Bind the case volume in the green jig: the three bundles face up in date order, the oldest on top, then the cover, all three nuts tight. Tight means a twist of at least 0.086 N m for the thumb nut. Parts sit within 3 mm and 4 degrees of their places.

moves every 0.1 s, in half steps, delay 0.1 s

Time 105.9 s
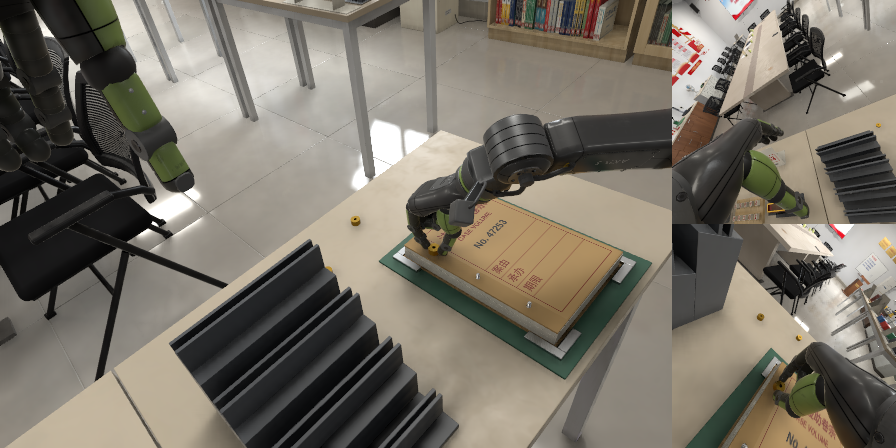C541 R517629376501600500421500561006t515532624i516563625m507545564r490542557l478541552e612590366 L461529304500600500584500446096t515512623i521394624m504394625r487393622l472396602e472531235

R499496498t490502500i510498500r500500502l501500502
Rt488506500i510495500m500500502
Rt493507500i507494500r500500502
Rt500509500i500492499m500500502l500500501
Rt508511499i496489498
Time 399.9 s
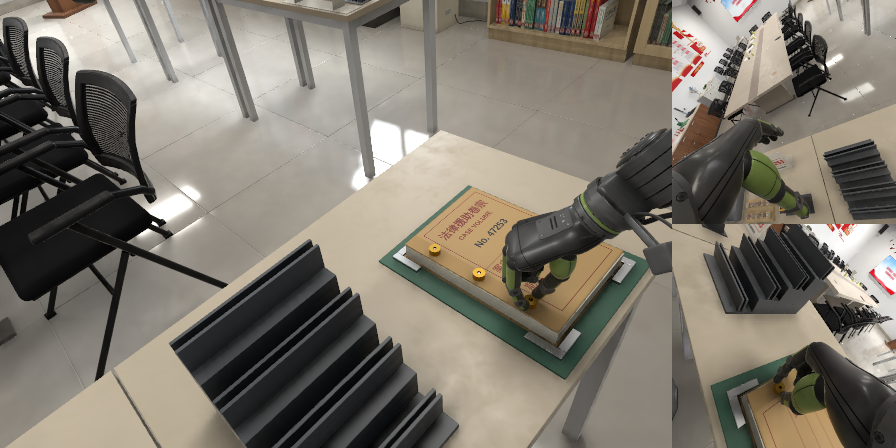C541 R543629347499600500402499518000t505536624i524556626m507545569r490541562l479540557e631543363 L461506304500600500584500446096t515512623i521394624m504394625r487393622l472396602e471508234

Ri496489495
Rt513513495
Ri496487494
Ri497486494
Rt510516494
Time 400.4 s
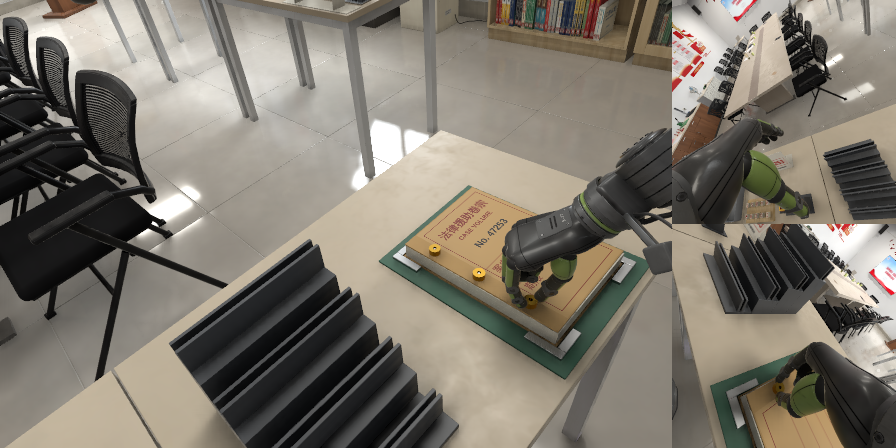C541 R543629347499600500402499518003t511533624i519558626m507545569r490541562l479540557e631543363 L461506304500600500584500446096t515512623i521394624m504394625r487393622l472396602e471508234

hold
Rt503498499i500502500
Rt501495500i499505500
Rt500496500i500505500
Rt495498500i504503500
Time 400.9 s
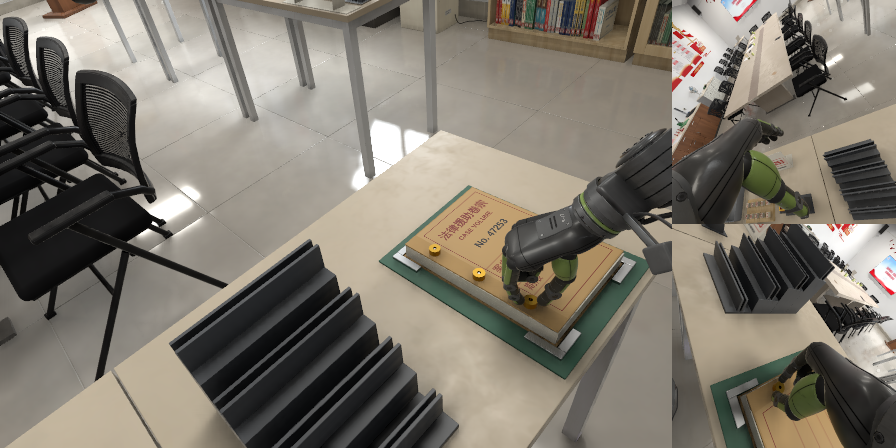C541 R543629347500600500402500518008t517530624i515562626m507545569r490541562l479540557e631543363 L461506304500600500584500446096t515512623i521394624m504394625r487393622l472396602e471508234

Rt489502500i509499500
Rt486505500i512495500
Rt490507500i509493500
Rt499509500i503491499
Rt508512499i496488497
